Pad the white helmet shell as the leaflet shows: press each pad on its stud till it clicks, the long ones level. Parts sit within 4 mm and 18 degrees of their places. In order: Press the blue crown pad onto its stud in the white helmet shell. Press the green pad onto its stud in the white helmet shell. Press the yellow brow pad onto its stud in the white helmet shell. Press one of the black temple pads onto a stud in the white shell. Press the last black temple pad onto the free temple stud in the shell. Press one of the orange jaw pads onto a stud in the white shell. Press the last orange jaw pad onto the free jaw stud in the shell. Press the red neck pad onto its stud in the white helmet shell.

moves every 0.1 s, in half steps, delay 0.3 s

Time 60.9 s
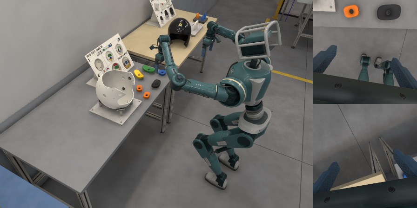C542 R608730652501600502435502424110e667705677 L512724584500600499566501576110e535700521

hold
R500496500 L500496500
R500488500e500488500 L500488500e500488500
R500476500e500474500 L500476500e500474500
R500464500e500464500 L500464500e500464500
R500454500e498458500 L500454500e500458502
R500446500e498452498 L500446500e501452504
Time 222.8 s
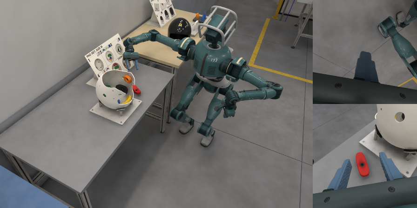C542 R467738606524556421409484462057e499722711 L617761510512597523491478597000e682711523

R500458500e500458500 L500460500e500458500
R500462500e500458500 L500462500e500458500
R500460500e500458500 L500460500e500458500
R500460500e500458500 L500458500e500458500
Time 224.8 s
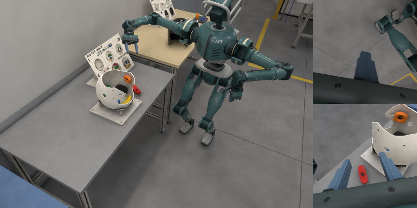C542 R467705606524556421409484462057e499687711 L617727510512597523491478597000e682676523

B503509480
B505512472
B507515465
B508518458
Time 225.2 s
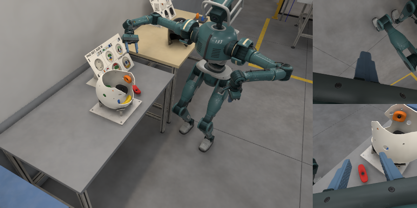C542 R467705608522556420408484464057e500687712 L614727508512597522493478597000e681676521

B509521451
B510524445
B511526439
B513528434
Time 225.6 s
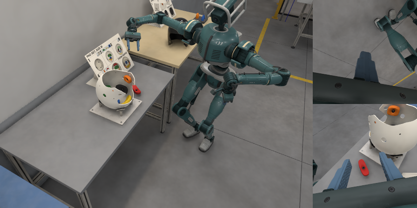C542 R468705618513556418405484474057e511687717 L604727503515597521504478598000e672676509

B514530429
B515532425
B515533421
B516534418
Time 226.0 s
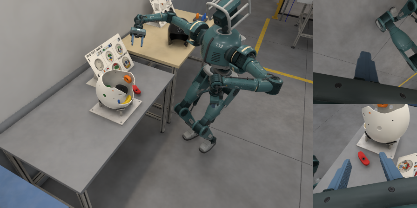C542 R472705633498556417402484492057e532687723 L585727495518597518521478595000e654676490

B517535415
B517536414
B517536414
B517536415
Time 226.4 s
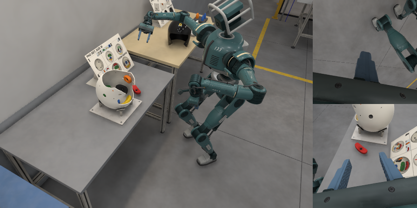C542 R482705652478556420402484515057e560687725 L559727492522597513543478588000e626676471

B517536414
B517535417
B516534419
B515533421
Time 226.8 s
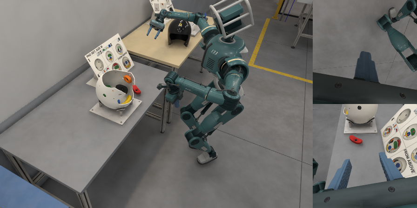C542 R496705669459556428410484540057e591687720 L530727495525597507564478574000e590676458

B515532424
B514530429
B513528434
B511526439
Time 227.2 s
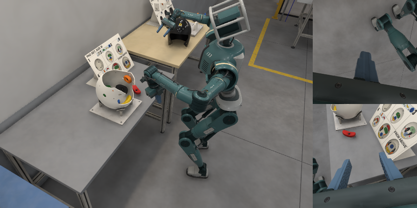C542 R514705682443556440422484560057e618687708 L505727504526597501580478557000e554676454

B510523445
B509521451
B508518458
B506515465
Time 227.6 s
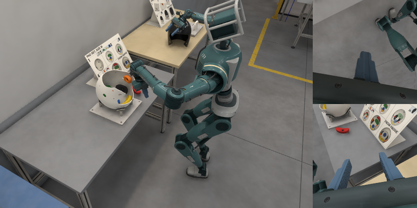C542 R527705688434556450433484572057e637687694 L489727514525597497588478542000e524676457

B505512472
B504509480
B502505488
hold
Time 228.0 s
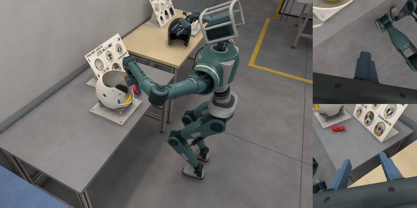C542 R539705691427556460444484581057e648687683 L477727524525597493593478530000e506676462

hold
hold
hold
L499480506498504502540
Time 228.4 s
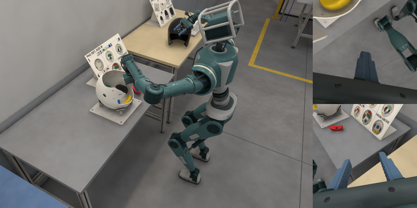C542 R542705691426556462446484583057e651687679 L475727527524597493594478527000e500676465

L499458516494510503540
L496448539489520508540
L493454560485526510540
L492468578483530511540e468450592
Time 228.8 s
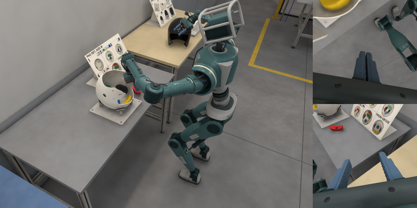C542 R542705691426556462446484583057e651687679 L475725528523597491595479525006e500676465

L493484586483530511540e478436603
L494494588484530513540e487438609
L494496588484530513540e494448612
L491498586483530511540e500458615
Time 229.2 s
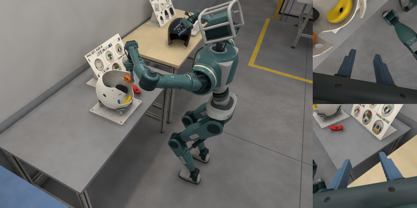C542 R542705691426556462446484583057e651687679 L473716541514596477599488508042e494668479

L491498586484530513540e504472613
L493498586484530513537e507488608
L494498588484530513500e513496609
L492506588484530513500
